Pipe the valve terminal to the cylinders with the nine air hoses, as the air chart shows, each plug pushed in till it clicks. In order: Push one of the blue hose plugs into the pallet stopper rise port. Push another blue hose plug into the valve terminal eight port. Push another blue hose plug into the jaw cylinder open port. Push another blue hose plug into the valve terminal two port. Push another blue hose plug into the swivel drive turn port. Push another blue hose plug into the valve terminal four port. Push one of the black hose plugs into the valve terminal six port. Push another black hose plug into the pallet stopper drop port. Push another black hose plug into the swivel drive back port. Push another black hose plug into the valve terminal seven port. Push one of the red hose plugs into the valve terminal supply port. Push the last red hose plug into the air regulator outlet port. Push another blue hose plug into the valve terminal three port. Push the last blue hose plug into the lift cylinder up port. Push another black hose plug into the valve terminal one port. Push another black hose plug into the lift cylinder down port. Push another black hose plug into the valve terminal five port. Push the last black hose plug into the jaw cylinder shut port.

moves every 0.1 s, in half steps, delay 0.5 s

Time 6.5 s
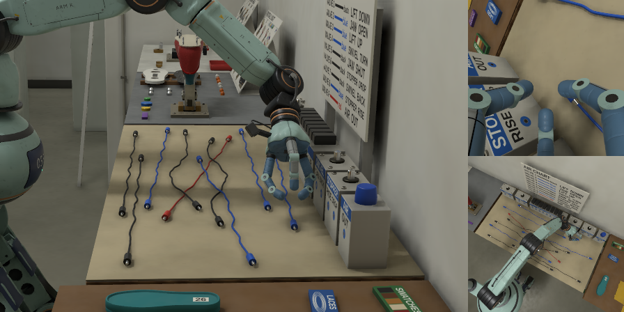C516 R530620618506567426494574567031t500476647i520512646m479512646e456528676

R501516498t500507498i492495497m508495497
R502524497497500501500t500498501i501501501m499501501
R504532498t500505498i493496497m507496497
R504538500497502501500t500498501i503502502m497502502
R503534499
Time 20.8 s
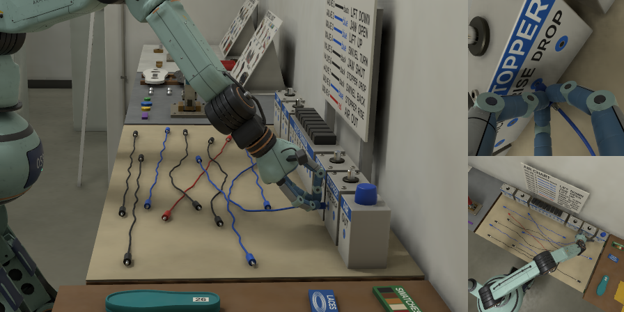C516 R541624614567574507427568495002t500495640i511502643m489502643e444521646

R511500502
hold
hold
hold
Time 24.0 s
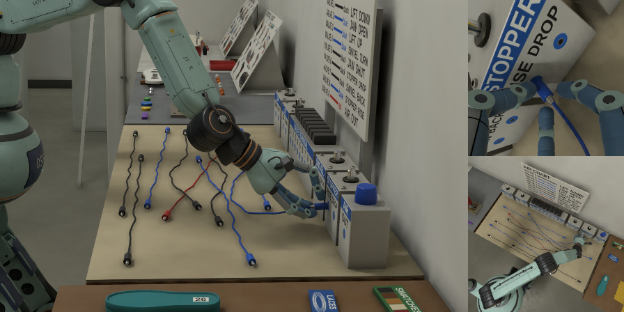C516 R540625614581558507442581496026t500479647i518512647m482511647e443522643

R500500500t500504499i495497498m505497498
Rt500503500i498499500m502499500
Rt500507497i491495496m509495496
Rt500512494i486492491m514492491
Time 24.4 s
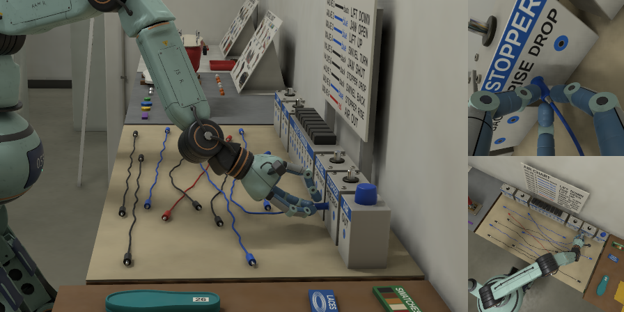C516 R539625614586550506450587496011t500485645i511507645m488507645e443524642

Ri486492491m515492491
Rt500496502i503502502m498502502
Rt500495503m497503503
Rt500494503i504503503m497503502
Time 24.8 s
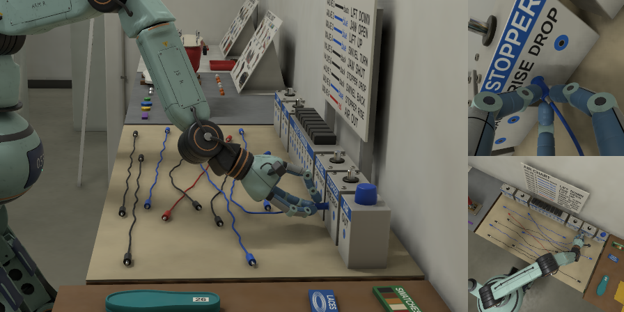C516 R539625614587549506451587496010t500487646i511506646m489506646e443525642

Rt500497501m498502501
Rt500495500i505503500m495503500
Ri504502499
Ri503502499m497501499
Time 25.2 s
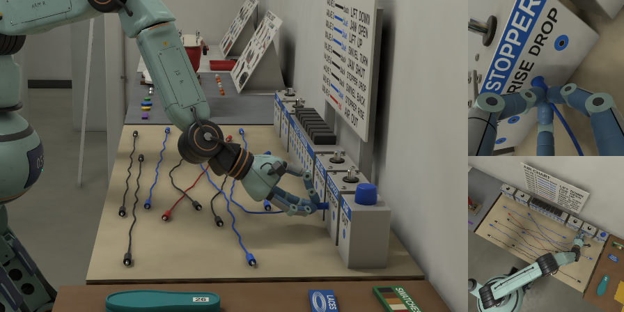C516 R539625614587549506451587496005t500490645i509505645m490505645e443525642

Ri501501500
hold
R504498500
R509498501
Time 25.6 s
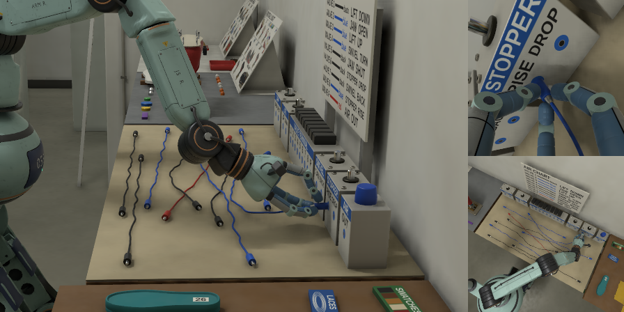C516 R540625614587550506451587496017t500483647i514508647m486508647e443525642

R512498500
R511498502
hold
hold
Rt500505500i497498500m502499501
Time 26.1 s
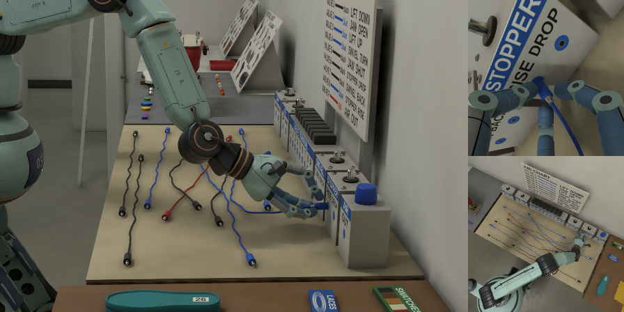C516 R540625614587550506451587496021t500481647i516509647m484509646e443525642

Rt500506500i496497500m504498501
Rt500506500i495497500m504498500
Rt500502499i498499499m502499499
Rt500504497i494497496m506497496
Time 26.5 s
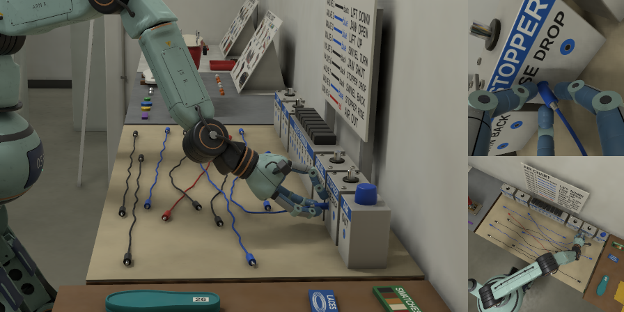C516 R542624614587550506451587496021t500481647i516509647m484509646e444525642

Rt500507496i490494494m510494494
Rt500509495i487493492m513493492
Rt500509495i484492491m516492491
hold
